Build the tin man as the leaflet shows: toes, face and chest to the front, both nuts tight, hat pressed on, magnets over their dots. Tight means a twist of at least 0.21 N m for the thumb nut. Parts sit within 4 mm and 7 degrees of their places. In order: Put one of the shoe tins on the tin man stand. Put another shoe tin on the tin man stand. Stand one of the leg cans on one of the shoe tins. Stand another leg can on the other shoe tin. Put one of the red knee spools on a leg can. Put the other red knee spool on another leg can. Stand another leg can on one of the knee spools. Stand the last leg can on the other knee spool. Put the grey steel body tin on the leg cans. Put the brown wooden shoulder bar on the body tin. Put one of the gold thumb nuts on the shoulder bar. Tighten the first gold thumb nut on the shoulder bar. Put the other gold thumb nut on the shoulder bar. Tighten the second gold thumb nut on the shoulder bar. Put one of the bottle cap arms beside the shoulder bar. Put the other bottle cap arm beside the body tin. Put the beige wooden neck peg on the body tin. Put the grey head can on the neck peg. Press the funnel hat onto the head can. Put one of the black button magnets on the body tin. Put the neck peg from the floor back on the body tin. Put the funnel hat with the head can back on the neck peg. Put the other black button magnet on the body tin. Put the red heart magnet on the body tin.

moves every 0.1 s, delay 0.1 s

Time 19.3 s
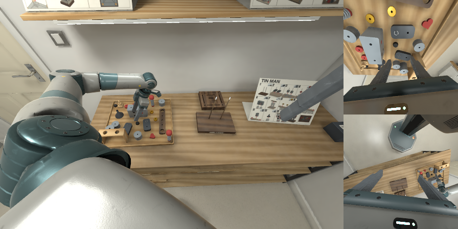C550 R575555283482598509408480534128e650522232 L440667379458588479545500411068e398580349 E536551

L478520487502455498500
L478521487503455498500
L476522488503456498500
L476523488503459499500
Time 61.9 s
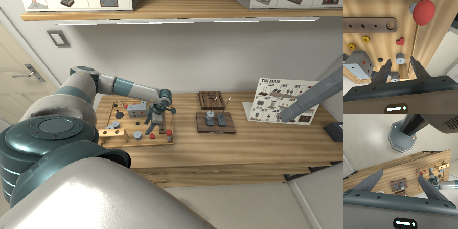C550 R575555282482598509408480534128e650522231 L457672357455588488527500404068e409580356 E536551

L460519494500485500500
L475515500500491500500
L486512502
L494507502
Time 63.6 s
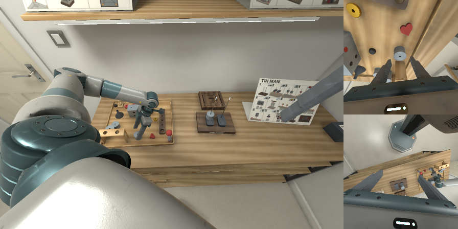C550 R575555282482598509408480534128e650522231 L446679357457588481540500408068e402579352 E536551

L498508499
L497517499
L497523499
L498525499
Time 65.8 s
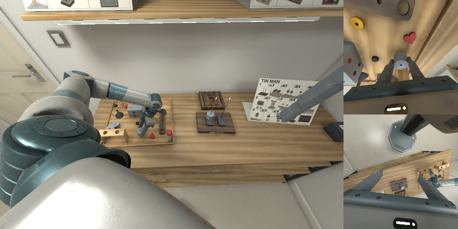C550 R575555282482598509408480534128e651522231 L453682362456588484533500406048e411582356 E536551

L555456516500534501500
L556456515501538501500
L557456515501540501500
L558456516500541500500e544486518
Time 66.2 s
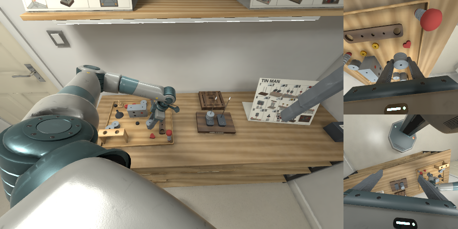C550 R575555282482598509408480534128e650522231 L471668368453588502496500400048e423580362 E536551

L559456516500542500500e546474520
L559457515500541500500e545469519
L560458514500540500500
L561459514500539500500
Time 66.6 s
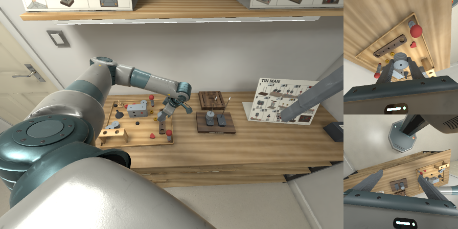C550 R575555282482598509408480534128e650522231 L490654373459588523452500412048e437572368 E536551

L563461513500537500500
L565464512501536500500
L567466512501534500500
L569468512501533500500
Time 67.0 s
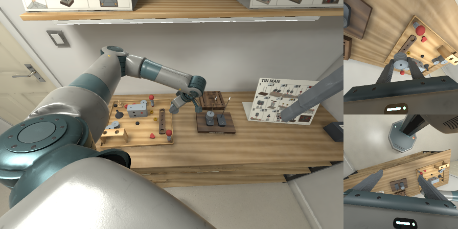C550 R575555282482598509408480534128e650522231 L510642378471588537421500439048e449565371 E536551

L569470511500531500500
L570472510500529499500
L570475509500526499500
L571478509501523499500
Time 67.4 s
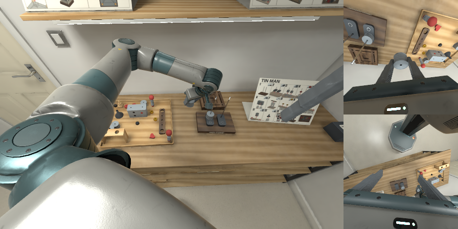C550 R575555282482598509408480534128e650522231 L532633382485588545405499469048e462559371 E536551

L571481508501520499500
L571485508501517499500
L571488508500515499500
L571491508500512499500
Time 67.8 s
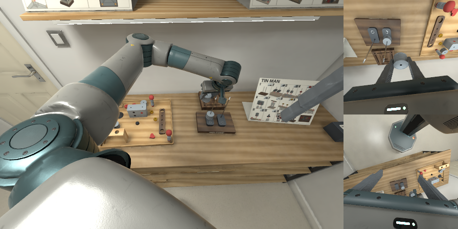C550 R575555282482598509408480534128e650522231 L555627385495588547400500491048e478556370 E536551

L569494509500509499500
L565497509501507499500
L553502509
L540505509
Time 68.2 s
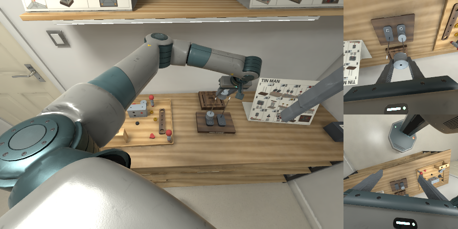C550 R575555282482598509408480534128e650522231 L578626388500588547400499502048e494555365 E536551

L526506509
L515506508
hold
hold
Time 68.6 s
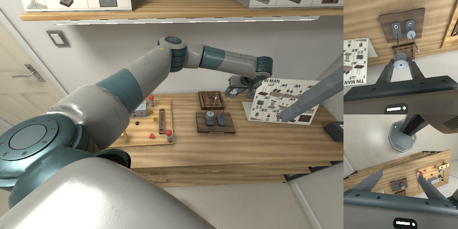C550 R575555282482598509408480534128e649522231 L587628391501588547400500503048e501556362 E536551

hold
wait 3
L498499500
L497499500
hold
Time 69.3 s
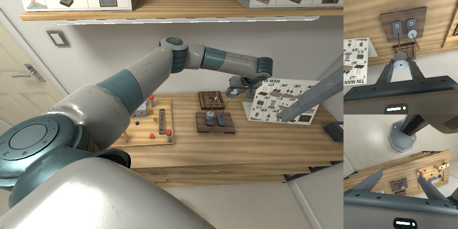C550 R575555282482598509408480534128e650522231 L587628391501588548400500503048e501557362 E536551

hold
hold
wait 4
L499503500
L500507500
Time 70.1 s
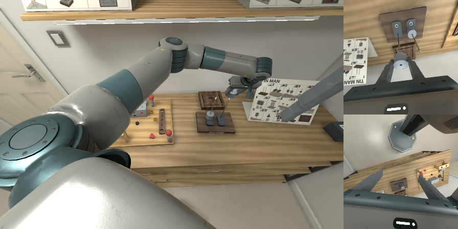C550 R575555282482598509408480534128e650522231 L587629391501588547400500503048e501557362 E536551

L500510500
L500509500
L499506499
hold
